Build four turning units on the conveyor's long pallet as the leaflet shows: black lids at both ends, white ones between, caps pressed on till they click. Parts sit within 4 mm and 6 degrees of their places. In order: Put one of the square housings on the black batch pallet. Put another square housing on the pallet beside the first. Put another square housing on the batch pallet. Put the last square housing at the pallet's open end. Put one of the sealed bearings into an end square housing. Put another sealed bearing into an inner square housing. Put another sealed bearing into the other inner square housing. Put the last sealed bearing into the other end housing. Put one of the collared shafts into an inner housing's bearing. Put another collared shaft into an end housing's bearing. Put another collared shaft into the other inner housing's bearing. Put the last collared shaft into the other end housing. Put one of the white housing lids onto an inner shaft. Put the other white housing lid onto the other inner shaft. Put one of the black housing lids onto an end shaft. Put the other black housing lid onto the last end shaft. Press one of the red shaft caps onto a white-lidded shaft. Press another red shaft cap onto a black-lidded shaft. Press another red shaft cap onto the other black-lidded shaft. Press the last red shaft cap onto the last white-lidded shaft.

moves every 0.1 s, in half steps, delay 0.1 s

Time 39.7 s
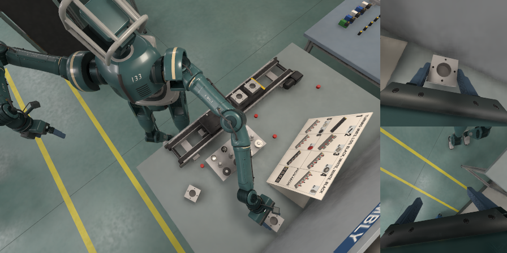C566 R320688323500600500600500494110e288629391 L560747238556570455438500421064e520677330

L498390501
L499392506e523444525
L502398516
L504422546
L508444578
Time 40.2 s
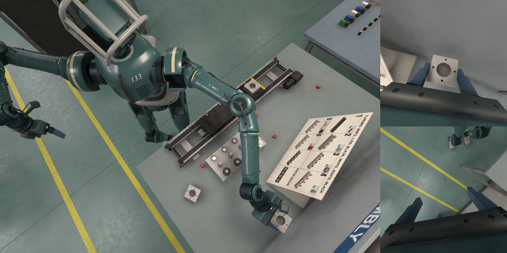C566 R319688323500600500600500494110e288629391 L560721243556570455438500422064e528664340

L509472600
L506490607
L503500609
L502498608
L506494610
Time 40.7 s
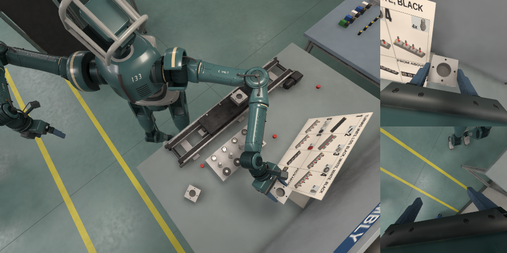C566 R320688323500600500600500494110e288629391 L561718271556570455438499422064e542669369

L509492610
L513496609e503560609
L512498605
L510500592
L509500577
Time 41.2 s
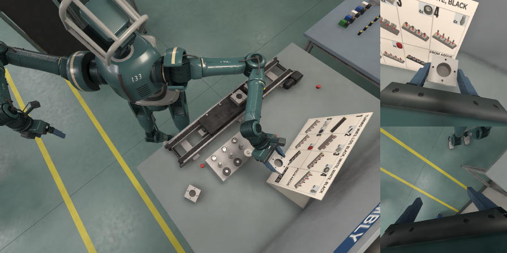C566 R320688323500600500600500494110e288629391 L564717298556570455438499422064e543683397

L504500556
L499500536
L499500518
hold
hold
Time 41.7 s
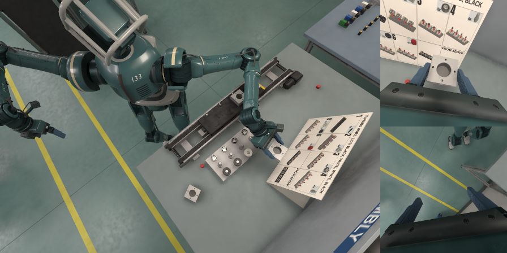C566 R320688323500600500600500494110e288629391 L565717307556570455438500422064e541686406

hold
B499501501
B499504506
B497508512
B496513519
B494517525
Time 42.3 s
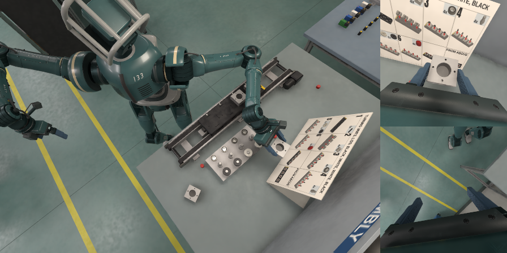C566 R325688321500600500600500497110e291629388 L571717313558570457441500419064e544686411

B493521531
B491524536
B490527541
B489530546
B488532549
